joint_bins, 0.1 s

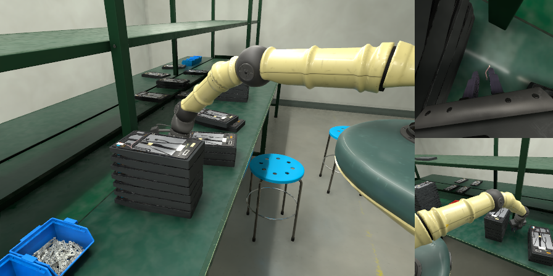R joints -26 87 -9 44 35 44 97, 663 324 780, 3 30 -95, 100 -9 0, 22. Torso joints 779. Camera -134 579 1286, 81 -41 -42, -45 -89 0

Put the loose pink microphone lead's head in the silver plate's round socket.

127 132 124 120 126 133 134 33 128
